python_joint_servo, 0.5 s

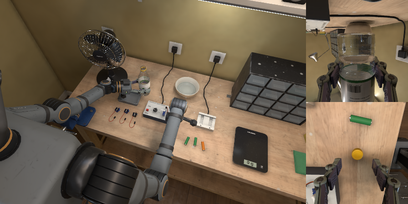R joints 10 14 93 14 -103 -89, 471 -290 68, -1 1 -100, -100 0 1, 64. L joints 37 -9 29 88 -51 -112, 667 -70 120, 49 -85 -18, 87 50 0, 58. Torso joints 891. Camera 14 -331 971, 54 18 -82, 32 -95 0
right.servo_j([0.169, 0.240, 1.628, 0.247, -1.798, -1.556])
right.gripper.move(0.064)
left.servo_j([0.652, -0.154, 0.499, 1.545, -0.890, -1.960])
left.gripper.move(0.058)
torso.move(0.891)

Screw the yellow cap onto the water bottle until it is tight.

right.servo_j([0.152, 0.209, 1.516, 0.204, -1.664, -1.582])
right.gripper.move(0.048)
left.servo_j([0.651, -0.154, 0.500, 1.545, -0.891, -1.960])
left.gripper.move(0.049)
